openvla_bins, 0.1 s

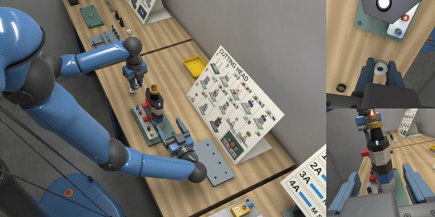R 21 68 1166, -43 -70 57, 90 -33 27, 76. L -119 -104 1318, -1 61 79, -82 45 -35, 25. Base. Camera 1105, 0 -62 -79

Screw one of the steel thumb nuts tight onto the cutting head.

128 128 128 128 128 128 207 135 125 111 129 119 118 1 128 128 128
